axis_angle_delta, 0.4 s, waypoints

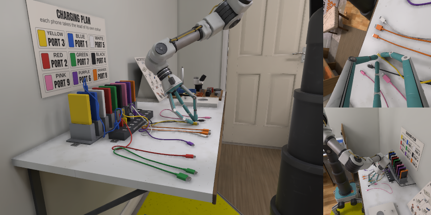R 341 -257 25, -59 8 -81, 80 -11 -59, 16, tips 0 -4 199, 17 10 200, -17 10 200. Base. Camera 214 562 286, 30 -92 -25, -95 -30 -2

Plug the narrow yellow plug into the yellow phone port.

position: 0.2 0.4 -0.4; rotation: 0.23 -0.31 -0.92 1.0; gripper: 1.6; thumb: 0.0 0.0 0.0; index: 0.0 0.1 0.0; middle: 0.0 0.1 0.0
base: 0.0 0.0 0.0
